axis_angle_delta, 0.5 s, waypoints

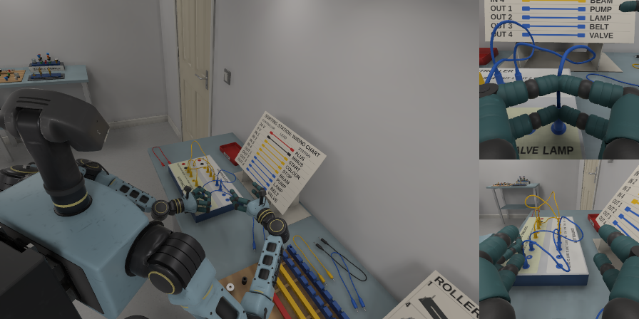R 526 -222 198, 60 80 -7, 80 -60 0, 84, tips 19 -50 131, 19 50 131, -19 50 131, -19 -50 131. L 532 -82 101, 80 -60 -7, -60 -80 0, 0, tips 19 5 109, 19 -6 109, -19 -7 109, -19 6 109. Base. Camera -165 -434 862, 77 27 -58, 39 -92 9

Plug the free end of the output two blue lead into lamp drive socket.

right position: 0.0 0.1 0.0; rotation: -0.86 -0.45 0.23 0.1; gripper: 8.5; index: 0.0 0.0 0.1; middle: 0.0 0.1 0.0; ring: 0.0 0.0 0.0
left position: -0.1 0.1 0.0; rotation: 0.74 0.62 -0.25 0.1; gripper: 1.4; thumb: 0.0 1.0 0.0; index: 0.0 -1.0 0.0; middle: 0.0 -0.9 0.0; ring: 0.0 0.9 0.0
base: 0.0 0.0 0.0
